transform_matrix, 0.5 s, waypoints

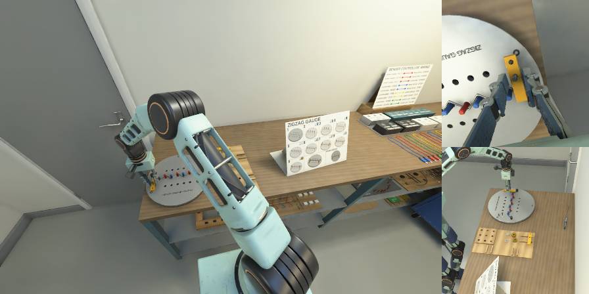R 488 370 49, 0 0 -100, 1 100 0, 28. Base. Camera 1 119 694, 71 -15 -69, -20 -98 0
matrix: -1.000 0.014 0.002 0.488 0.014 1.000 -0.004 0.370 -0.002 -0.004 -1.000 0.049; gripper: 0.028
base: 0.000 0.000 0.000

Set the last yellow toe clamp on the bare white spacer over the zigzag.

matrix: -0.995 0.097 -0.001 0.500 0.097 0.995 0.001 0.346 0.001 0.001 -1.000 0.082
